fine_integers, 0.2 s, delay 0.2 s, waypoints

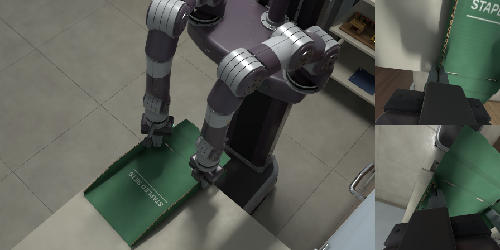R 396 -81 907, 0 1 -100, -56 83 1, 2. L 402 117 893, 0 0 -100, -10 -100 0, 7. Base. Camera 964 441 2192, -44 -32 -84, -65 76 5
39646,-8138,90702,9203,-30015,-120,233,40212,11708,89349,31378,-1496,-68,657,0,0,0

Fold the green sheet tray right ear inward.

40122,-8980,90706,6055,-30810,-43,445,40230,11686,89355,31394,-1460,-74,510,-18,-82,1
